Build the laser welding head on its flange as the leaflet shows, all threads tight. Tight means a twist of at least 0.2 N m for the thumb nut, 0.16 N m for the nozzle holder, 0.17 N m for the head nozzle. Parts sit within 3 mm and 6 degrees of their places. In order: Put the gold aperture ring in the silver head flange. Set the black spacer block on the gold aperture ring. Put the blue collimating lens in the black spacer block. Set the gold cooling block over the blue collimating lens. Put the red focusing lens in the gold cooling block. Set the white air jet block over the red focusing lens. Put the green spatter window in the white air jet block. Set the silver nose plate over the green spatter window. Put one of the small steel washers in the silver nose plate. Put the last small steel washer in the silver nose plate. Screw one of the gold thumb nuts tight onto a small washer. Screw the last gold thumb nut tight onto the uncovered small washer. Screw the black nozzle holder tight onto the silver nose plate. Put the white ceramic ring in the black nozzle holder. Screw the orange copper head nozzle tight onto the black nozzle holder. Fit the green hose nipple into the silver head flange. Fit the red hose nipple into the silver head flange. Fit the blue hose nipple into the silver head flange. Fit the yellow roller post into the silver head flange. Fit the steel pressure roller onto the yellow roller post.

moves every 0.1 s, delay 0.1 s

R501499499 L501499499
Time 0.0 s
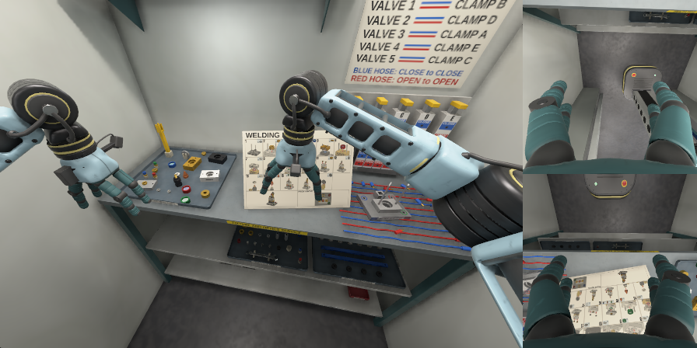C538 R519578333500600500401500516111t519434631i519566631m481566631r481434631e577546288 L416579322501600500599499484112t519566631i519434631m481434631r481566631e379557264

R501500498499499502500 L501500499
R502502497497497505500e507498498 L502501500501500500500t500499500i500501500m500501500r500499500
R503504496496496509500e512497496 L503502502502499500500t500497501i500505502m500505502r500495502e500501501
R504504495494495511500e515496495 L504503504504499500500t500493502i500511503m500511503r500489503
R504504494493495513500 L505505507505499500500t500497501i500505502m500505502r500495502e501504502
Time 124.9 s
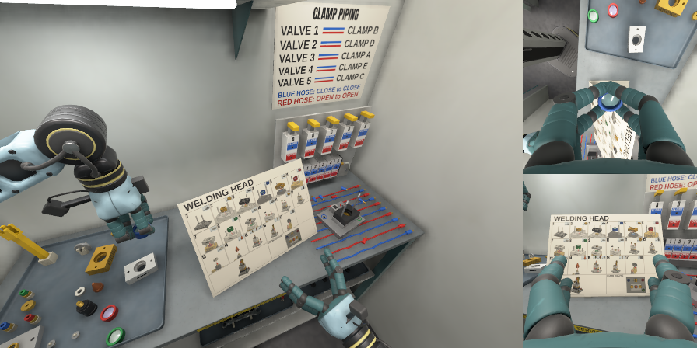C538 R529617301449493586586500551111t519434631i519566631m481566631r481434631e594605188 L443584308498600501448498586000t520500626i519492628m481486629r481516630e381554269

L561493501
L560497504
L558504509e538495548
Re501501500 L555511515e538493541
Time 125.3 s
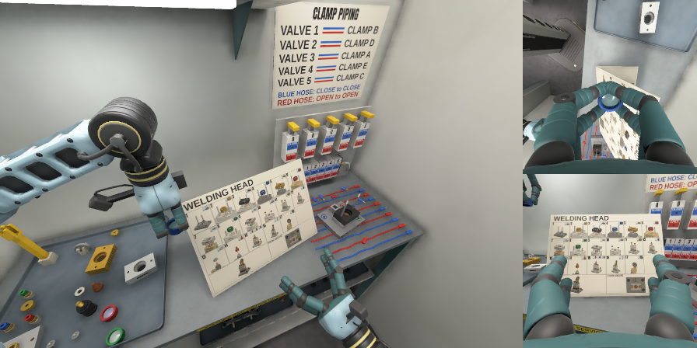C538 R529618301449493586586500551111t519434631i519566631m481566631r481434631e594605188 L459583310498600500449499586000t520500626i519492628m481487629r481516630e391555286

L553517519
L551520521
L551521522
L551523523
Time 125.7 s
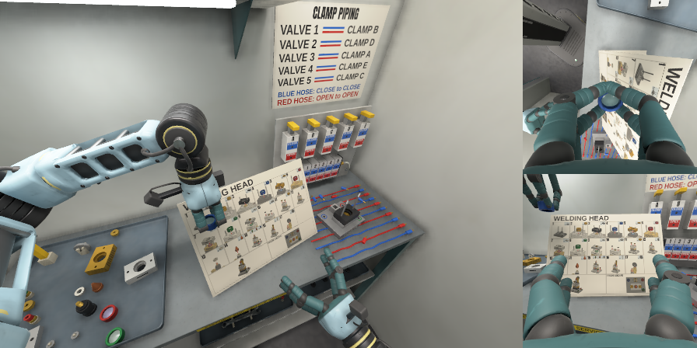C538 R529617301449493586586500551111t519434631i519566631m481566631r481434631e594605188 L477589317498600500448499586000t520500626i519492628m481487629r481516630e404553298

L551524523
L551524522
L550523522
L549523521
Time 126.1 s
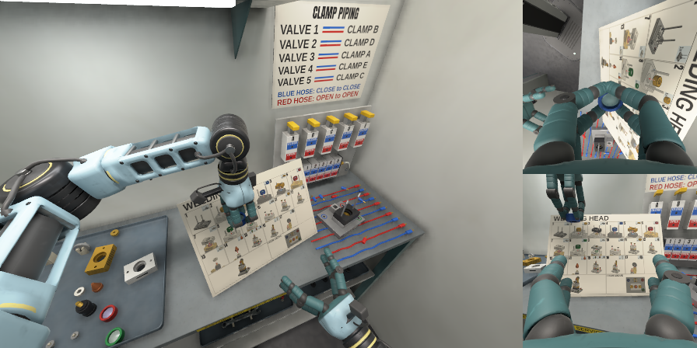C538 R529617301449493586586500551111t519434631i519566631m481566631r481434631e594605188 L491595324498600500449500586000t520500626i519492628m481487629r481516630e418555305

L545521520
L540519518
L532516515
L525512511
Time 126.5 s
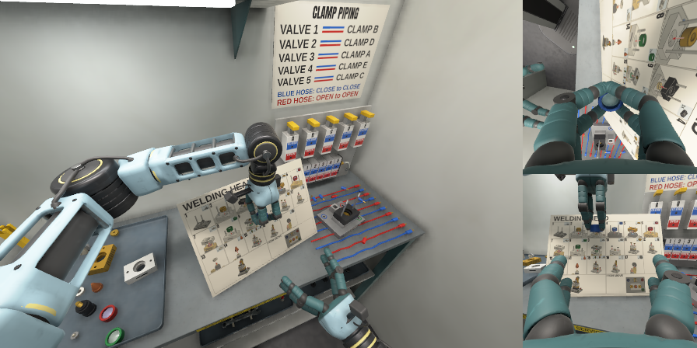C538 R529617301449493586586500551111t519434631i519566631m481566631r481434631e594605187 L504601330498600500448499586000t520500626i519492628m481487629r481516630e431557309

L516508507
L509504504
Lt498498498i500510494m500515493r500482492
Lt498501500i500506496m500511495r500486494
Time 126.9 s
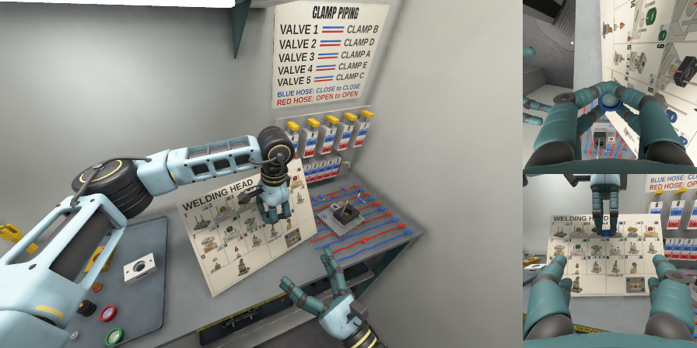C538 R529617301449493586586500551111t519434631i519566631m481566631r481434631e594605188 L508603332499600500449499586000t520500626i519492628m481487629r481516630e435558310

hold
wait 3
L498499499
hold
hold
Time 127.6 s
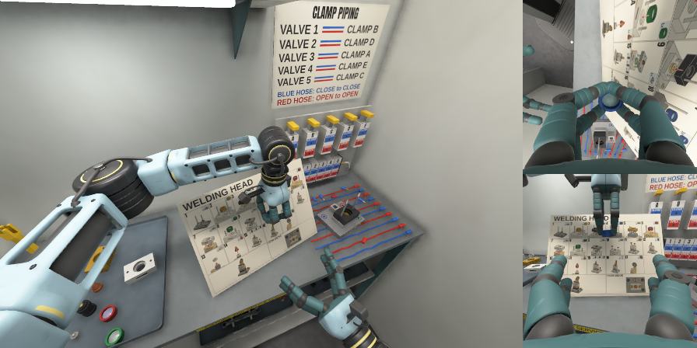C538 R529617301449493586586500551111t519434631i519566631m481566631r481434631e594605188 L508603332499600501449499586000t520501626i519492627m481487629r481517630e435558310

L498500499
hold
hold
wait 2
B503495500
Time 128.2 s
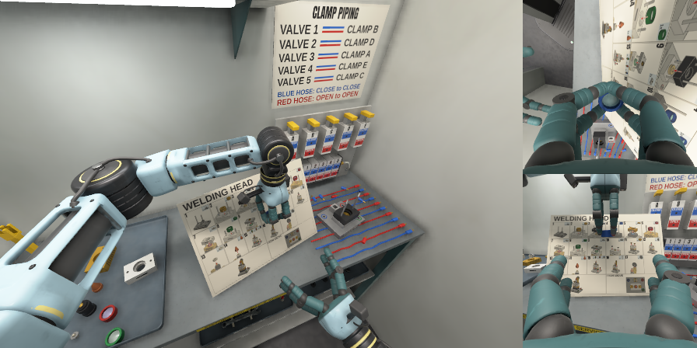C538 R529617301449493586586500551111t519434631i519566631m481566631r481434631e594605188 L508604332499600501449499586000t520501626i519492627m481487629r481517630e435558309

B508486500
B514476500
B519467500
L505500500 B523458500
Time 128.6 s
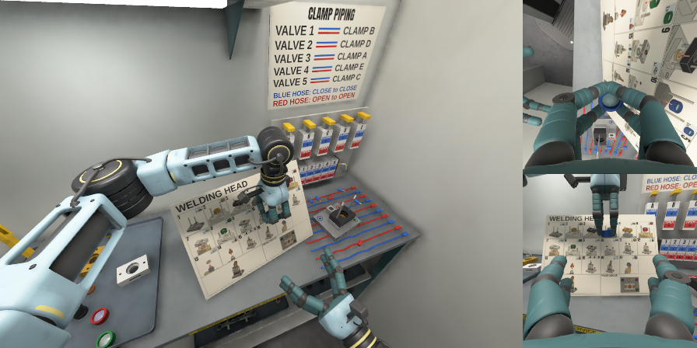C538 R530617301449493586586500551111t519434631i519566631m481566631r481434631e595605188 L508604332500600501449499586000t520501626i519492627m481487629r481517630e437558310

B527451500
B531446500
B533443500
B533441499
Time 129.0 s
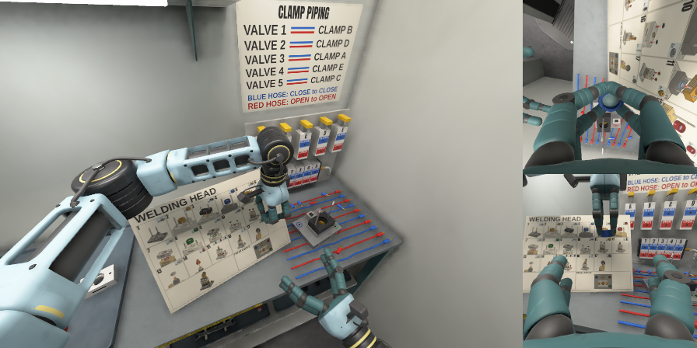C538 R529617301449493586586500551111t519434631i519566631m481566631r481434631e591605187 L508604332499600501449499586000t520501626i519492627m481487629r481517630e432558308

B533441499
B532443500
B530447500
B527452500
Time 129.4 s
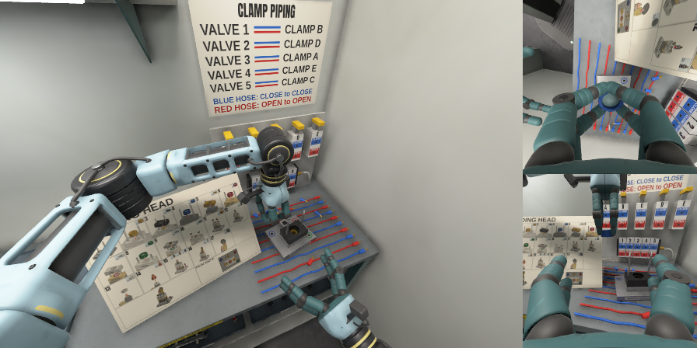C538 R529617300449493586586500551111t519434631i519566631m481566631r481434631e590605186 L507604332499600501449499586000t520501626i519492627m481487629r481516630e431558308

B523459500
B518468500
B513477500
B508487500
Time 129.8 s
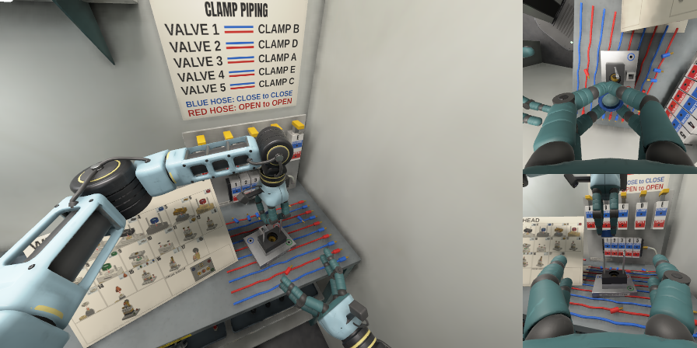C538 R528617300449493586586500551111t519434631i519566631m481566631r481434631e592605187 L507604332499600500449499586000t520501626i519492627m481487629r481517630e433558309

hold
hold
hold
hold
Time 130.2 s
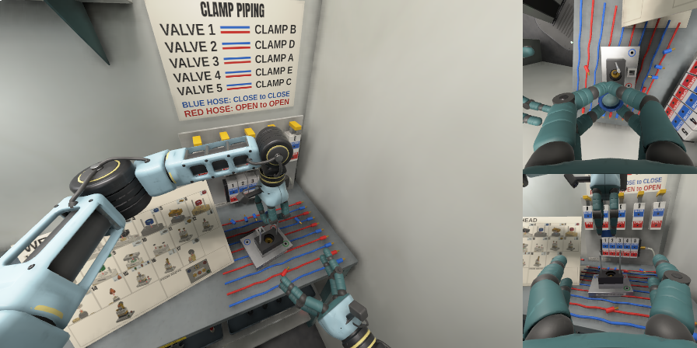C538 R529617301449493586586500551111t519434631i519566631m481566631r481434631e594605188 L508603332499600501449499586000t520501626i519492627m481487629r481516630e435558310

hold
hold
hold
hold
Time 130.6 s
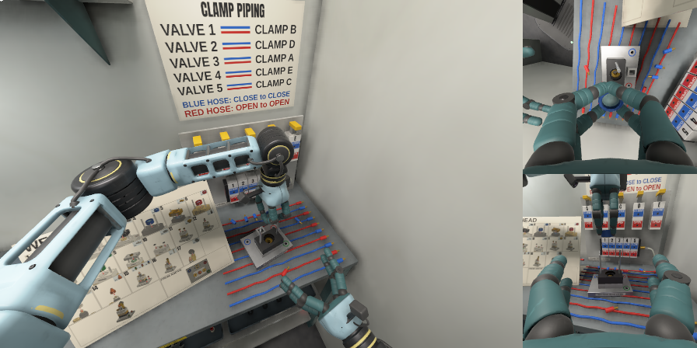C538 R529617301449493586586500551111t519434631i519566631m481566631r481434631e594605187 L508604332499600501449499586000t520501626i519492627m481487629r481516630e435558309

hold
L499501500
L500503501501500501500
L500505501
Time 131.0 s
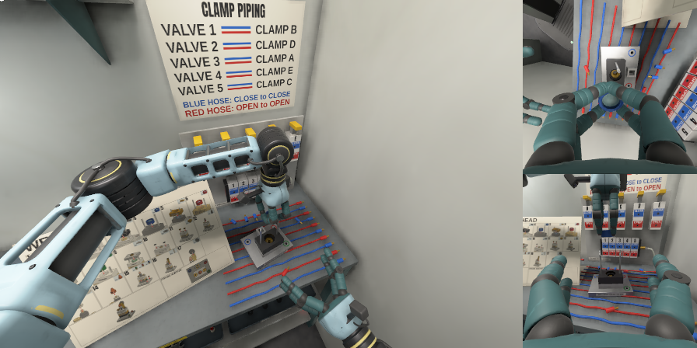C538 R529617301449493586586500551111t519434631i519566631m481566631r481434631e594605188 L508604332499600501449499586000t520501626i519492627m481487629r481517630e435558310

L500505502502500501500
L499505502502500501500
L499506503
L499506502502500502500
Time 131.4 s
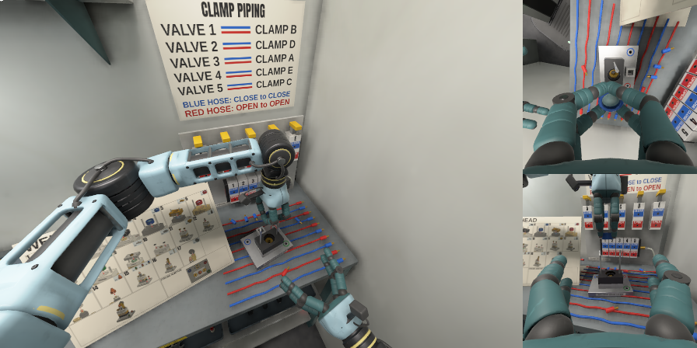C538 R529617301449493586586500551111t519434631i519566631m481566631r481434631e594605188 L508606333498600502449497586000t520501626i519492627m481487629r481516630e436559310

L500507502
L500506502502500502500
L500506503
L500506503502500501500
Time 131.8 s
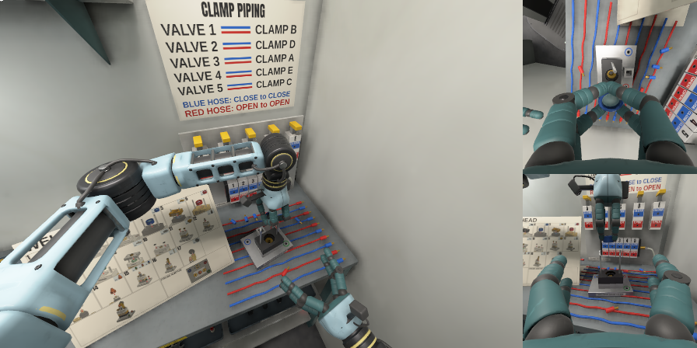C538 R529617301449493586586500551111t519434631i519566631m481566631r481434631e594605188 L508608334496600504449494586000t520501626i519492627m481487629r481516630e437559310

L500507502502500501500
L500507502502500502500
L499507502
L500507502
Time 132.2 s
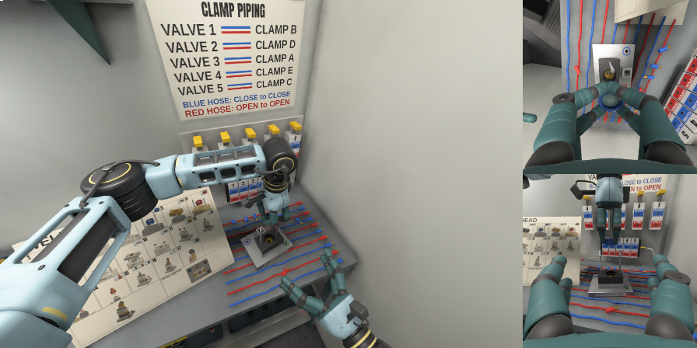C538 R529617301449493586586500551111t519434631i519566631m481566631r481434631e594605188 L508610335494600506449492586000t520501626i519492627m481487629r481516630e438560310

L500507502501500501500
L500507501501500501500
L499507501
L499507500
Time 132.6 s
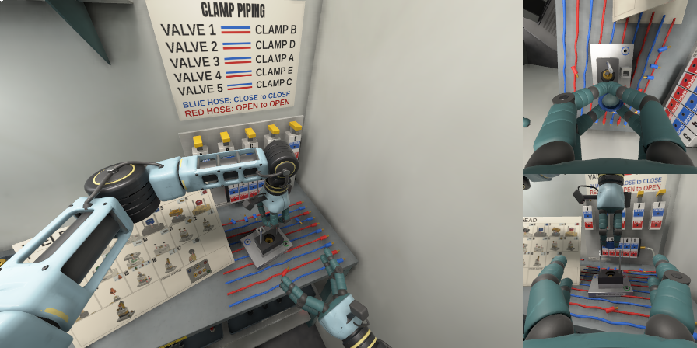C538 R529617301449493586586500551111t519434631i519566631m481566631r481434631e594605188 L508613336493600506449491585000t520501626i519492627m481487629r481516630e438560310

L499507500501500500500
L499507500
L499507500
L499507499
